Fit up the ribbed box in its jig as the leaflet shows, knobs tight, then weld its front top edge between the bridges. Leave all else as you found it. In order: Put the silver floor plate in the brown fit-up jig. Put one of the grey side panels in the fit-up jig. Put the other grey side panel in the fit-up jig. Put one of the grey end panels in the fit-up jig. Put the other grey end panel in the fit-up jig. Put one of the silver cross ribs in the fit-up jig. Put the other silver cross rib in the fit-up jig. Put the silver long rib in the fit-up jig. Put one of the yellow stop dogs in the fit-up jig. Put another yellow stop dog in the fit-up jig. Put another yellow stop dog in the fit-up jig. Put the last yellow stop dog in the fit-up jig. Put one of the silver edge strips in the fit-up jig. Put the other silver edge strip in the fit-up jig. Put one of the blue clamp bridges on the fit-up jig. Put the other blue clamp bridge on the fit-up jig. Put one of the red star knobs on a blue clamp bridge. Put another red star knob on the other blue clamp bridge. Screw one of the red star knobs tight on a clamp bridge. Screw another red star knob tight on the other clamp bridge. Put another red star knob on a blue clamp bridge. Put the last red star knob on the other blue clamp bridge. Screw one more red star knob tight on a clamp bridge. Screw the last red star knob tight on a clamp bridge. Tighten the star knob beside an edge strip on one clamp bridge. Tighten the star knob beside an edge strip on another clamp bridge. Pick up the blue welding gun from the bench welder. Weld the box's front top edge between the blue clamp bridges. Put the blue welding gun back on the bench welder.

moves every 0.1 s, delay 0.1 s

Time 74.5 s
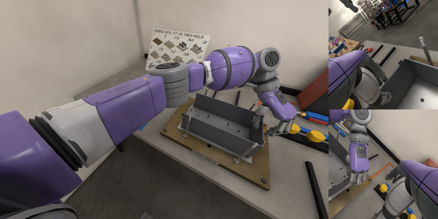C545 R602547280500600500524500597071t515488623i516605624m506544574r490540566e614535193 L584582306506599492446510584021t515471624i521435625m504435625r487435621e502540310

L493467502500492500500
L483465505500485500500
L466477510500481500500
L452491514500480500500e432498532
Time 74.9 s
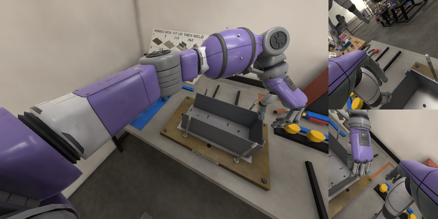C545 R602547279500600500524500597071t515488623i516605624m506544574r490540566e614535193 L581570307507600493438510578021t515471624i521435625m504435625r487435621e495535316

L444501515499481501500e427499526
L443502515499481501500
L444502514500481501500
L443502515500481501500
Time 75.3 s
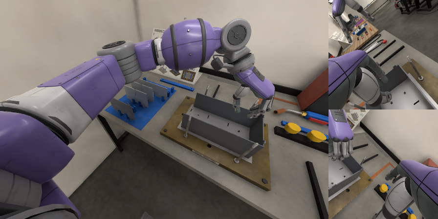C545 R602546279500600500524500597071t515488623i516605624m506544574r490540566e614535193 L561567313508600496418509557021t515471624i521435625m504435625r487435621e467534326

L443502515499481501500
L443502516499481501500e433496491
L444501516500481501500
L445501515500481501500
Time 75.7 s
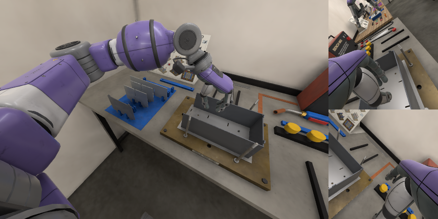C545 R602547279500600500524500597071t515488623i516605624m506544574r490540566e614535193 L537568319509600498406509532021t515471624i521435625m504435625r487435621e438534326

L445502515499481501500
L443501516500481501500
L444501515500482501500
L445501515500481501500
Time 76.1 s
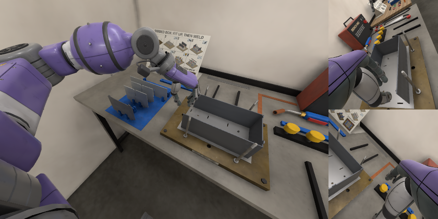C545 R602547280500600500524500597071t515488623i516605624m506544574r490540566e614535192 L514569326508600500400508505021t515471624i521435625m504435625r487435621e414533316

L445501516499481501500
L445502516499481501500
L444502516500481501500
L445501515500481501500e470495460
